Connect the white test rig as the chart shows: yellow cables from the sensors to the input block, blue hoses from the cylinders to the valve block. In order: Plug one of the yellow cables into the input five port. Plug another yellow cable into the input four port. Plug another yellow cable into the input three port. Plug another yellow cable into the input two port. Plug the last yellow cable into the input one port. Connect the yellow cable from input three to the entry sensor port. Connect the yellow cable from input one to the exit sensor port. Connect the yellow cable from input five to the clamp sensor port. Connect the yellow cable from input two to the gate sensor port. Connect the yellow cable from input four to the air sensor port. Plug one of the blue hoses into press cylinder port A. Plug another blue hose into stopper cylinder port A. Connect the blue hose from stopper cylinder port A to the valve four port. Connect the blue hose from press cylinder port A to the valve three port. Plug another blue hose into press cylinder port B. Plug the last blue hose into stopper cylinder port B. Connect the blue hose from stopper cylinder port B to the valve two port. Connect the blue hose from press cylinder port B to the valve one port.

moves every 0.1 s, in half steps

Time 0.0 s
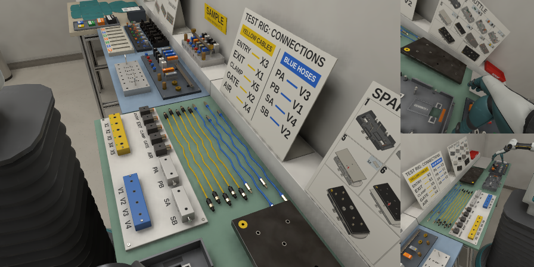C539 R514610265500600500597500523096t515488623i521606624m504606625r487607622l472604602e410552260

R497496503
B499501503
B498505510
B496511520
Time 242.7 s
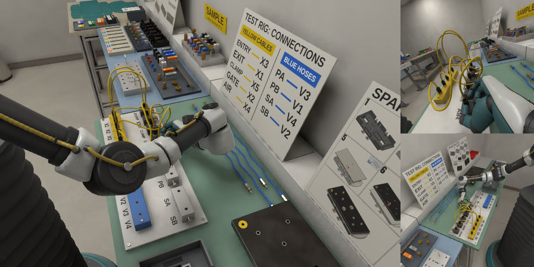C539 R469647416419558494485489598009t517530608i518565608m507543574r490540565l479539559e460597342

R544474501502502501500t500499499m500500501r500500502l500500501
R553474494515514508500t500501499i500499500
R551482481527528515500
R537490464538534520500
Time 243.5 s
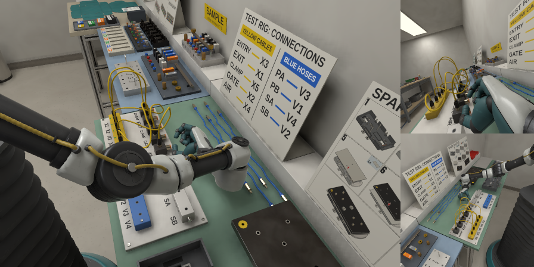C539 R480641411414541531512458590008t517530606i518564608m507543574r490540566l479539559e465592336

R501486530470482489500
R495488536459474483500
R479492530460472481500
R470494522469474484500
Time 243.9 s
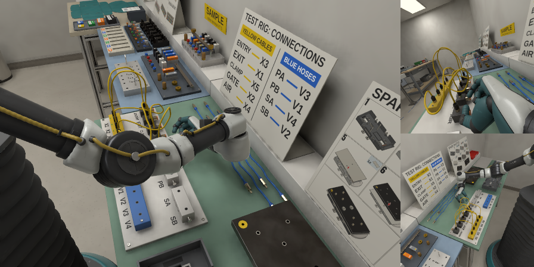C539 R479640416416554505493481598008t517530606i518564608m507543574r490540566l479539559e465591342

R473492513478480486500
R482494508487488491500
R490494502494494495500
hold
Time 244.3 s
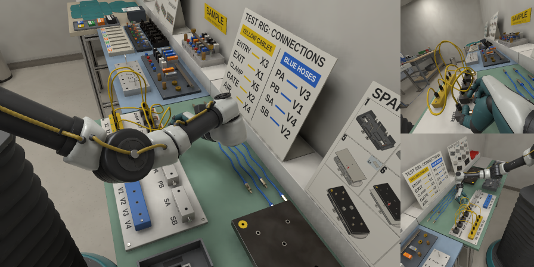C539 R476640417419558494485490598008t517530606i518564608m507543574r490540566l479539559e464592346

hold
R498498499
hold
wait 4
R494496498
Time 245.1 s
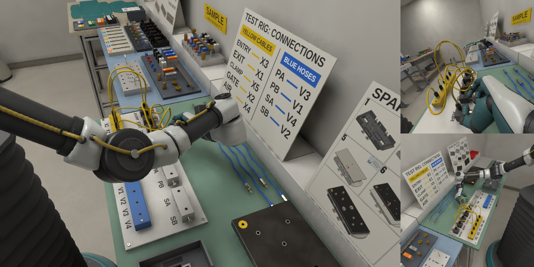C539 R476640417419558494485490598008t517530606i518564608m507543574r490540566l479539559e464592346

hold
hold
hold
hold
B498498502
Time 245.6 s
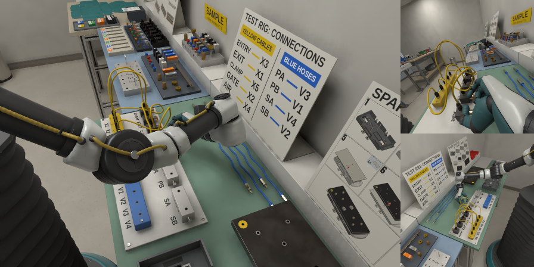C539 R476640417419558494485490598008t517530606i518564608m507543574r490540566l479539559e464592345

B495495505
B492491509
B489487512
B486483516
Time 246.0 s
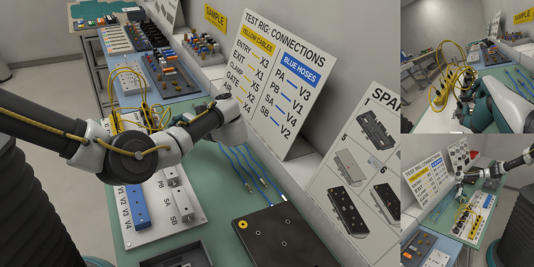C539 R477640415419558491482490598008t517530606i518564608m507543574r490540566l479539559e466592344

B483479519
B480476522
B478474524
B475471527
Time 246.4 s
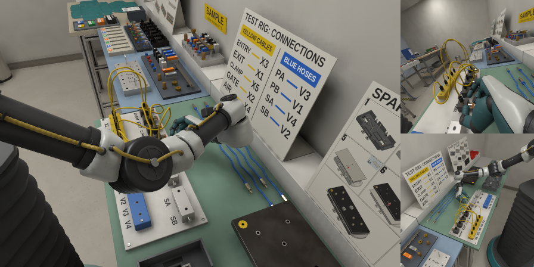C539 R479640412420558486476490596008t517530606i518564608m507543574r490540566l479539559e473592340

B474469529
B473467531
B472466531
B471465532
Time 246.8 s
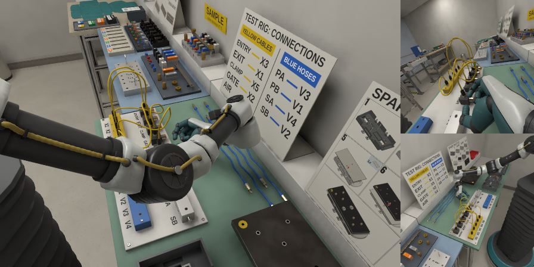C539 R482640407421558479467490594008t517530606i518564608m507543574r490540566l479539559e482592335

B471465533
B471465533
B472466531
B472467531
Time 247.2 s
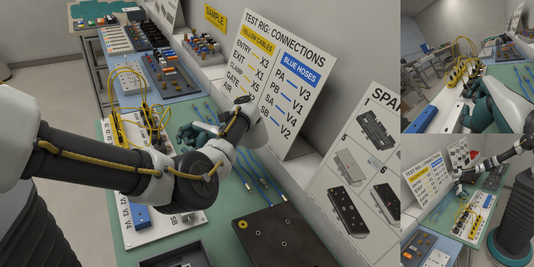C539 R486640402424558472459490590008t517530606i518564608m507543574r490540566l479539559e493592330

B473468530
B475471528
B478473525
B480476523
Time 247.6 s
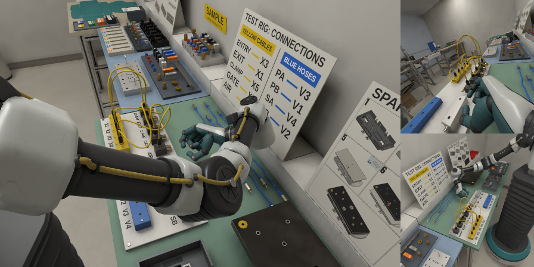C539 R490640398426558466452489587008t517530606i518564608m507543574r490540566l479539559e502592327

B482479520
B484482517
B488486513
B491489510
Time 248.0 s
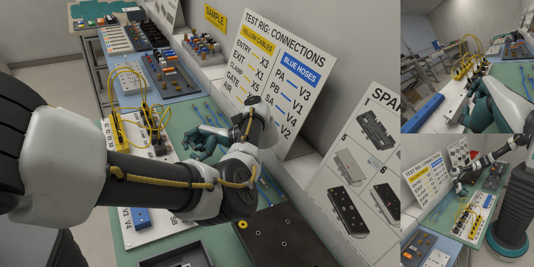C539 R492640396428558463448489584008t517530606i518564608m507543574r490540566l479539559e508592325

B494493506
hold
hold
hold
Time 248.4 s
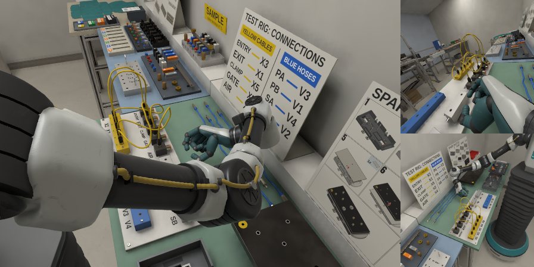C539 R492640396428558462447490584008t517530606i518564608m507543574r490540566l479539559e510592325

hold
hold
hold
R508498494491504486500
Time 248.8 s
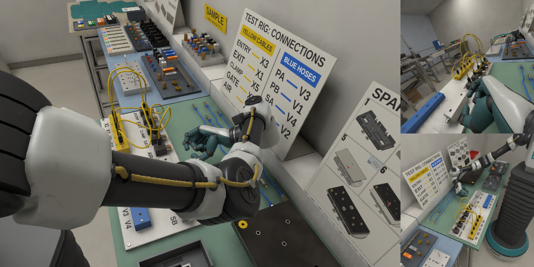C539 R492640396428558462447490584008t517530606i518564608m507543574r490540566l479539559e510592325

R518500492481508473500
R528502490475514459500
R533502489471518451500
R537504488471524445500
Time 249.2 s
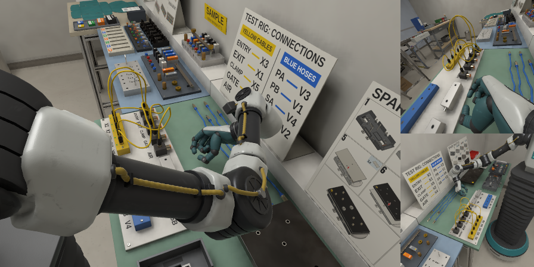C539 R499641394442569457457519588008t517530606i518564608m507543574r490540566l479539559e513592319

R539504486473528442500
R540504485479532442500
R541504483483536440500
R541504483490538441500
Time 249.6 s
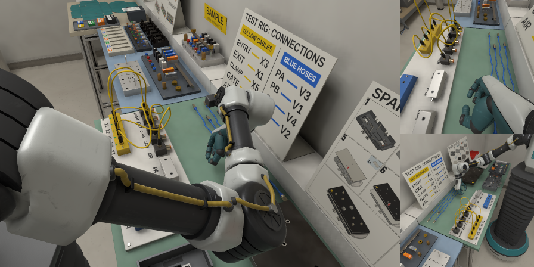C539 R508643391462582457490542590008t517530606i518564608m507543574r490540566l479539559e516592311

R540506482493540444500
R543506482498542445500
R543508482502546446500
R544510483505548449500
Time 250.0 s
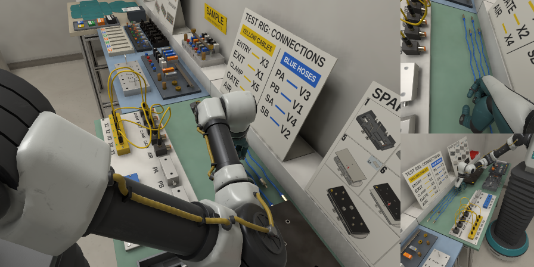C539 R517645388483592465532539587008t517530606i518564608m507543574r490540566l479539559e515595304

R544512483507550450500
R544512483508550451500
R543512482510550453500
R540510482510546455500
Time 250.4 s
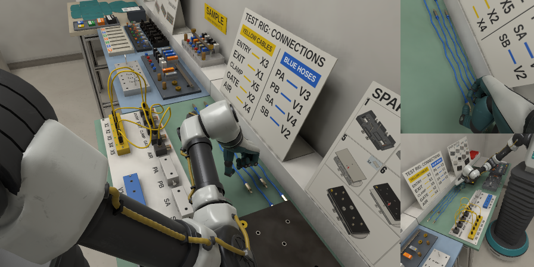C539 R527648385502596474568518571008t517530606i518564608m507543574r490540566l479539559e507603300

R536510483509542460500
R527508484508534464500
R519506487505526470500
R514502491503518476500
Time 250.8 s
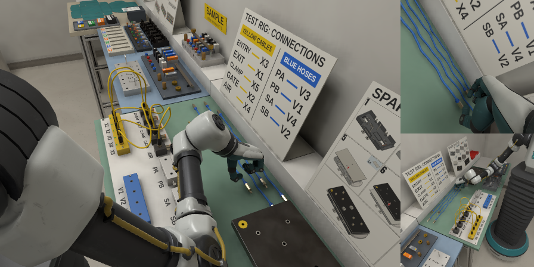C539 R533649383518595476583498555008t517530606i518564608m507543574r490540566l479539559e498609300

R508500494500512484500
R504500495499506492500
hold
hold
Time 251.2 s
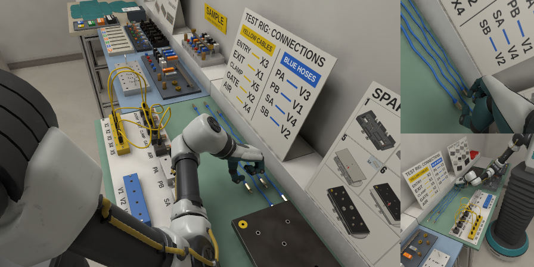C539 R534650382522594476585493552008t517530606i518564608m507543574r490540566l479539559e495611301

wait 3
R499498502
R500498503
hold
hold
R497496500
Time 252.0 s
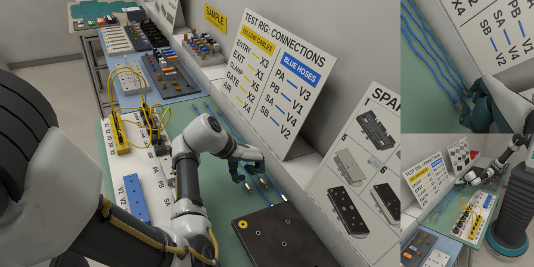C539 R535650382522594476585493552008t517530606i518564608m507543574r490540566l479539559e495611301

hold
R497500500500504500500
R502508501497514503500
R504514501496522507500
R504516501495524509500
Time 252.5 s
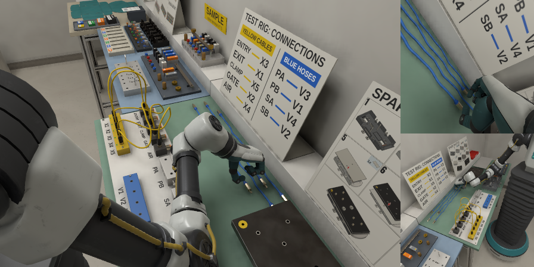C539 R535652382518594473589496545008t517530606i518564608m507543574r490540566l479539559e494611304

R503520500495518506500
R501528498497510503500
R498528499
R498524499
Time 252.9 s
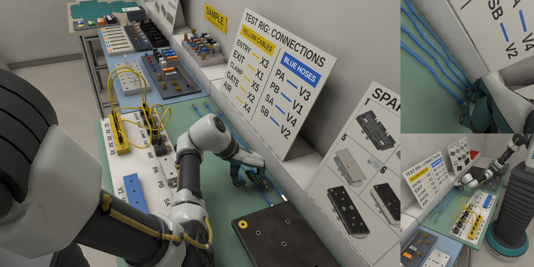C539 R536657382513594469593499538008t517530606i518564608m507543574r490540566l479539559e492611308

R498516499500500500500
R498510499
R497504500
R497502500
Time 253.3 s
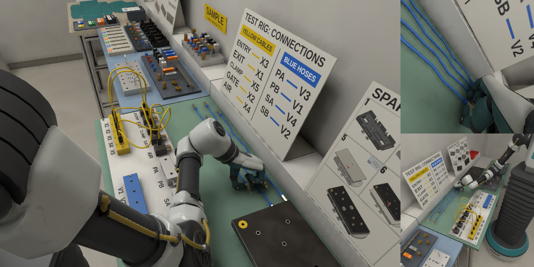C539 R536659382513594469593499537008t517530606i518564608m507543574r490540566l479539559e491611308

hold
hold
R497498500t500503500i500497500
R497496500t500504500i500495500
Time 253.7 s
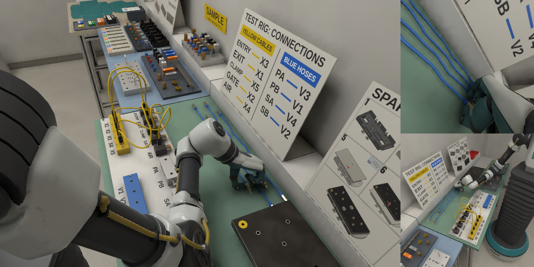C539 R536659382513594470593499537008t517531606i518564608m507543574r490540566l479539559e491611308

hold
Rt501503500i501495500
Rt500502500i500495500
Rt500502500i500495500
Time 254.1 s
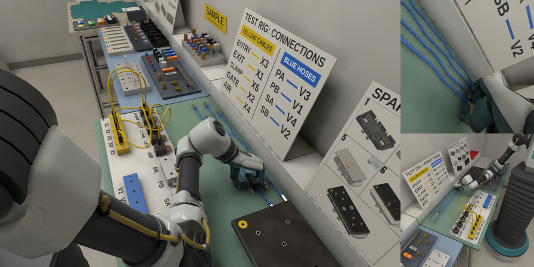C539 R536659383513594469593499538001t518535607i518559608m507543574r490540566l479539559e491611308

Rt500502500i500499500
R498498499t501506496i502492496m500500499r500500499l500500499
R498492499t502515491i503484490m500500497r500500497l500500497
R498486499t503521485i505478484l501500497
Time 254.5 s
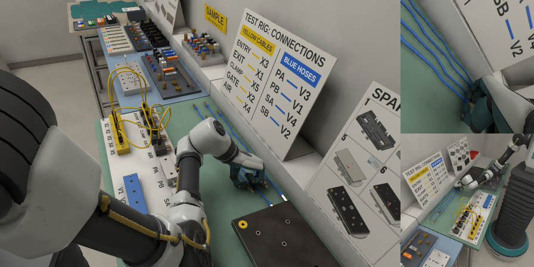C539 R536659382513594469593499538000t518535606i519557608m507543573r490540565l479539558e491611308

R498476499t503522485m500500497r500500497
R498468499i504478484m500500497r500500497l501501498
R497462500m500500497l500500498
R497464500m500500497r500500497l500500498
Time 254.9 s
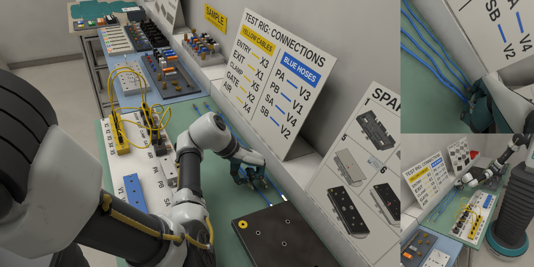C539 R535654382513594469593500538000t518535607i519557609m507543569r490540561l479540555e493610308

R498470499m500500497l500500498
R498480499t502523483m500500497r500501497l500501498
hold
Rm500501497r500501498l500501498
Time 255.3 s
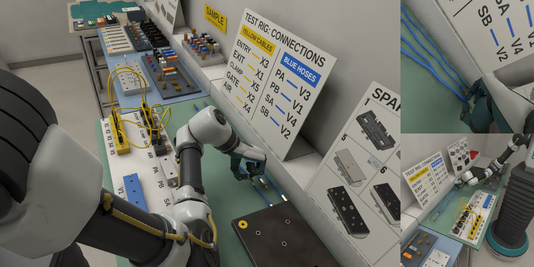C539 R535650382513594469593500538000t519535608i519557609m507543565r490541558l479540553e494610308

hold
hold
R497484500501496511500m500501499r500501499l500501499
R494472500500490524500
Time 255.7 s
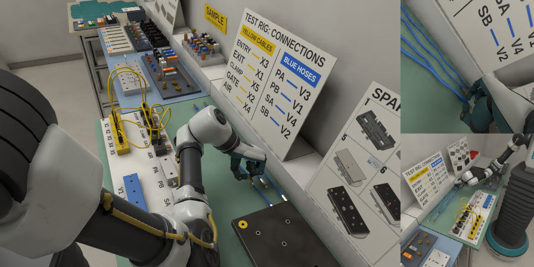C539 R535650382511595469592502538001t519535608i519557609m507545563r490541557l478541551e495609307

R486454501499482534500
R477448499494476540500r499501499
R467440498492468543500
R462436498489462543500
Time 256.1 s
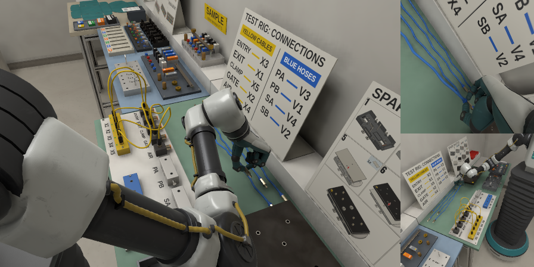C539 R531641382492594467582524551001t519535608i519557608m507545563r490543556l478542551e509601305

R454436497487458545500
R450440499489456546500
R448444502492456552500
R444450507497458556500
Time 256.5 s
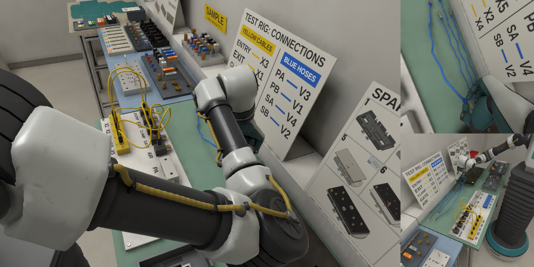C539 R522630381476586456553550568001t519535608i519557608m507545563r490543556l478542551e523586305

R441460512501462559500
R439472515507466562500
R438482520513472564500
R435490523517476565500
